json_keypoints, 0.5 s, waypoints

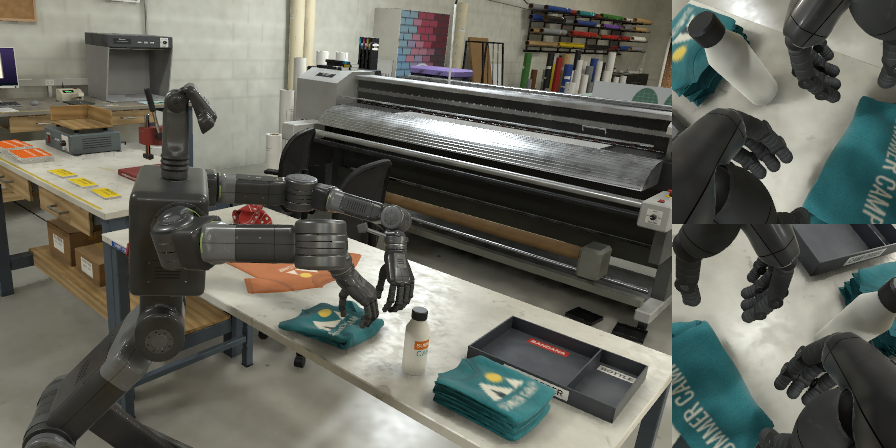R 445 -122 96, -10 23 -97, 92 -34 -18, 36, tips 15 21 124, 21 72 125, 4 72 125, -13 72 121, -28 75 109. L 543 -53 98, -19 18 -97, -13 97 21, 43, tips 15 -18 124, 21 -76 125, 4 -76 125, -12 -75 122, -28 -78 109. Base. Camera 63 -1424 778, 23 92 -31, 97 -22 6
{"right": {"points": [457.6, -149.6, 212.1, 419.3, -112.1, 101.1, 471.2, -131.4, 90.9], "thumb": [15.1, 21.0, 124.1], "index": [21.1, 72.3, 125.0], "middle": [4.0, 72.2, 125.3], "ring": [-12.8, 72.1, 121.4], "little": [-27.6, 74.7, 109.1]}, "left": {"points": [565.6, -74.9, 213.7, 539.0, -22.8, 104.4, 546.9, -83.6, 91.4], "thumb": [15.0, -17.8, 124.1], "index": [21.1, -75.5, 124.9], "middle": [4.3, -75.5, 125.0], "ring": [-12.1, -75.2, 121.9], "little": [-27.8, -77.9, 109.1]}, "base": [0.0, 0.0, 0.000]}

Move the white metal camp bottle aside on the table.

{"right": {"points": [412.0, -182.1, 286.7, 379.1, -178.4, 168.0, 434.7, -172.0, 166.0], "thumb": [15.1, 20.7, 123.9], "index": [21.0, 71.9, 125.0], "middle": [4.0, 72.0, 125.3], "ring": [-12.6, 72.0, 121.4], "little": [-27.3, 74.4, 108.9]}, "left": {"points": [553.6, -79.0, 298.6, 530.7, -47.2, 180.9, 562.3, -101.5, 176.9], "thumb": [15.0, -18.0, 124.1], "index": [21.2, -75.9, 124.6], "middle": [4.2, -75.8, 125.1], "little": [-27.7, -78.1, 109.0]}, "base": [0.0, -0.1, 0.000]}
